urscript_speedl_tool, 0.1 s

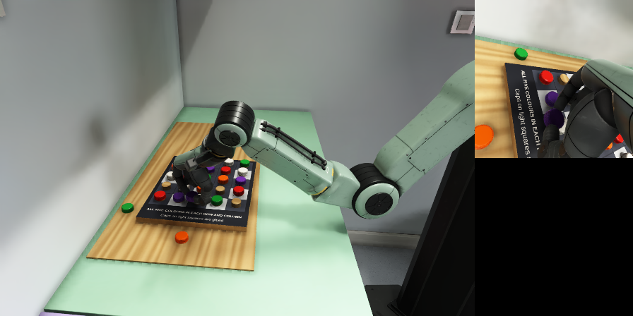R -104 469 643, -1 100 0, -69 0 73, 13, tips 22 34 128, 23 78 130, 8 53 80, -13 50 71. Base. Camera 527, 0 48 88, 100 -1 0

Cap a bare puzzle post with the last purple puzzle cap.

speedl(in_tool([-0.203, 0.026, 0.004, 0.02, 0.01, 0.14]), a=5)
rq_move(232)
set_thumb([0.000, 0.000, 0.000])
set_index([0.000, 0.000, 0.000])
set_middle([0.000, 0.000, 0.000])
set_ring([0.000, 0.000, 0.000])
set_base([0.000, 0.000, 0.00])
